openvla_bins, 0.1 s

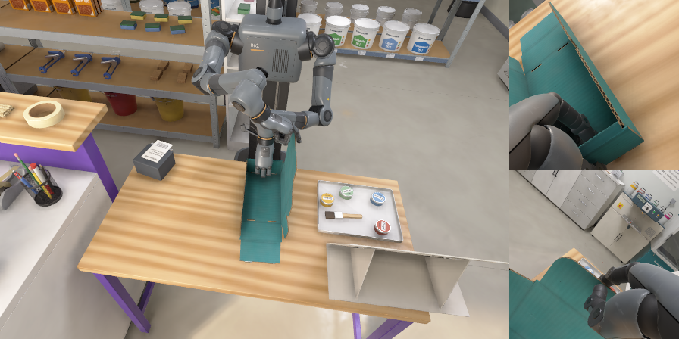R 86 -89 1025, 5 68 73, 100 0 -6, 0, tips 35 78 94, 30 110 120, 6 40 65, -13 38 59. L 22 -4 1264, -4 41 91, 0 -91 41, 5, tips 16 -38 122, 25 -59 125, 6 -61 123, -14 -62 120. Base. Camera 1752, 3 -68 -73

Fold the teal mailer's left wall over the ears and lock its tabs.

122 128 128 128 128 128 0 128 128 128 128 128 128 128 128 128 128 128 128 128 128 128 128 128 128 0 128 128 128 128 128 128 128 128 128 128 128 128 128 128 128
